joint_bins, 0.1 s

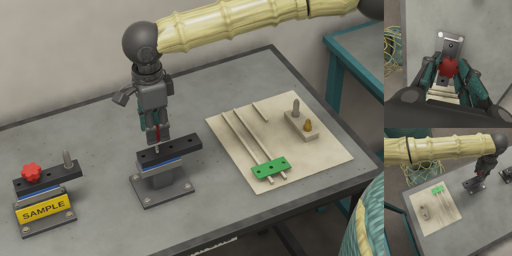R joints 116 -8 81 82 -62 -81 -8, 592 365 1039, 0 0 -100, 100 7 0, 37. Torso joints 559. Camera -454 502 1996, 72 -15 -68, -25 -97 -5

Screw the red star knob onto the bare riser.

123 128 133 129 120 124 98 1 128
